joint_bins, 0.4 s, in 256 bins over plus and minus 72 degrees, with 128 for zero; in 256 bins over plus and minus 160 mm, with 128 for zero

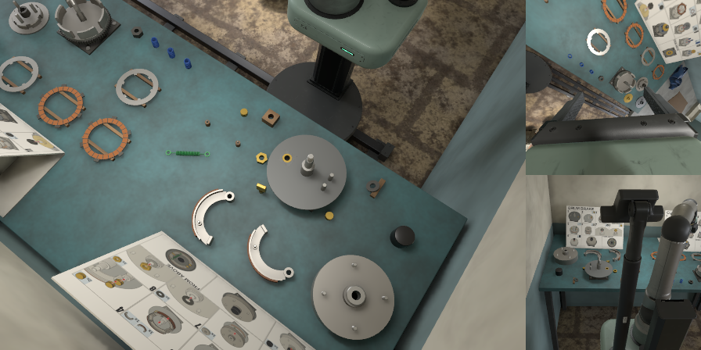R joints 31 0 2 103 -11 56 109, 445 -261 317, 25 -32 -92, 68 -62 40, 110. Torso joints 485. Camera 811 318 863, -27 -19 -94, -58 81 0

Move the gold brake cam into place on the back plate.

123 133 132 129 101 101 88 255 128
